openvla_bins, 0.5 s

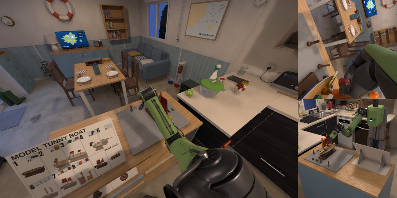R -14 1 726, 38 35 85, -69 -50 52, 6, tips 15 31 125, 15 60 126, 7 45 63, -10 43 56. Base. Head -34 40. Camera 703, 0 -76 -64

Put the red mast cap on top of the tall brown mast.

180 80 87 131 162 155 0 128 128 128 128 128 128 128 128 128 128 128 128 128 128 128 128 128
